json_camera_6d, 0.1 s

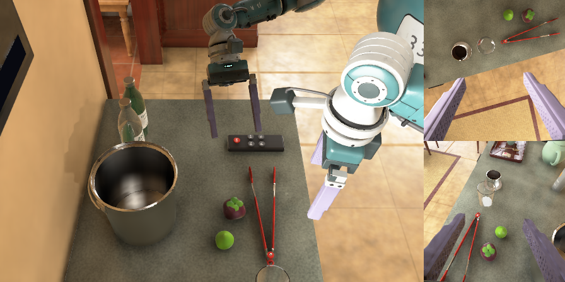R 50 -24 878, 15 99 -5, -98 14 -12, 80. L 150 61 611, -6 58 81, 18 -80 58, 80. Camera 946, 0 -65 -76
{"right": {"position": [0.050, -0.024, 0.878], "rotation": [0.116, -0.065, -0.991, -0.982, 0.140, -0.124], "gripper": 0.080}, "left": {"position": [0.150, 0.061, 0.611], "rotation": [-0.982, -0.183, 0.056, 0.181, -0.796, 0.578], "gripper": 0.080}}

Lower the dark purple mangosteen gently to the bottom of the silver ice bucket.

{"right": {"position": [0.050, -0.011, 0.893], "rotation": [0.116, -0.065, -0.991, -0.982, 0.140, -0.124], "gripper": 0.080}, "left": {"position": [0.150, 0.074, 0.627], "rotation": [-0.982, -0.183, 0.056, 0.181, -0.796, 0.578], "gripper": 0.080}}
